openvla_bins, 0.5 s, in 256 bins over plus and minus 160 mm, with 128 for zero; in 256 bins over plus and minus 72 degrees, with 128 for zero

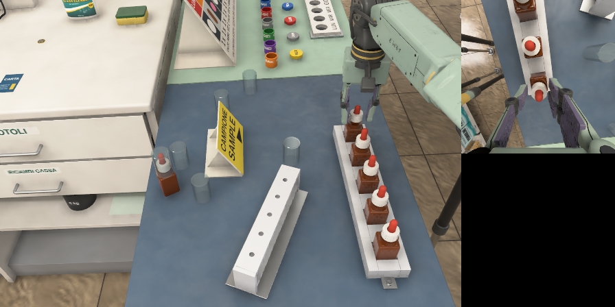R 276 -90 923, 8 70 71, -98 -7 18, 38. Base. Camera 715, -8 -70 -71

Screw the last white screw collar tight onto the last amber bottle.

128 128 128 128 128 128 48 128 128 128
